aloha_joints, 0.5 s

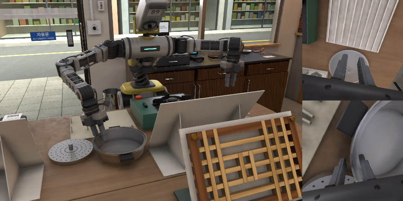R joints 69 61 -79 79 -91 66 -119, 523 -360 28, 21 20 -96, 68 67 29, 30. L joints 88 65 -77 101 91 -101 36, 432 334 174, -1 0 -100, 1 100 0, 24. Torso joints 381. Base. Camera 1477 -443 564, -89 29 -36, 31 95 -1
[1.532, 1.136, -1.344, 1.769, 1.593, -1.768, 0.620, 0.22, 1.205, 1.059, -1.371, 1.381, -1.581, 1.158, -2.073, 0.27, 0.381, 0.000, 0.000, 0.000]

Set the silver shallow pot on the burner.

[1.532, 1.136, -1.344, 1.769, 1.593, -1.768, 0.620, 0.22, 1.193, 1.043, -1.374, 1.360, -1.585, 1.142, -2.080, 0.27, 0.381, 0.000, 0.000, 0.000]
